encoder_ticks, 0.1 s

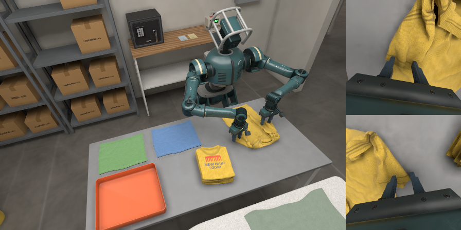R joints 78 31 -84 93 -100 90 -134, 480 -117 829, 0 0 -100, 27 -96 0, 36. L joints 79 38 -87 108 -99 89 71, 424 128 833, 0 0 -100, 2 -100 0, 45. Torso joints 320. Base. Camera 1179 -643 1818, -72 14 -68, 27 96 -9
2936,2402,1088,3111,905,3072,525,36,2948,2478,1060,3275,921,3065,2853,45,320,0,0,2048

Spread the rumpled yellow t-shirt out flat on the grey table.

2931,2401,1085,3108,901,3066,524,37,2943,2478,1057,3273,916,3060,2853,45,320,0,0,2048
